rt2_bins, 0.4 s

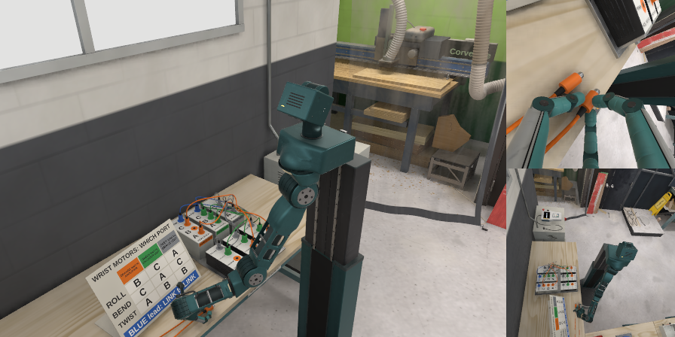R 346 -215 37, -73 -12 -67, -44 83 33, 16, tips 0 -19 152, 10 6 149, -16 9 152. Base. Camera 852 757 1252, -54 -69 -48, -78 62 -2

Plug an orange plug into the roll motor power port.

0 124 125 132 123 121 120 254 128 129 128 127 127 128 129 126 127 128 128 128
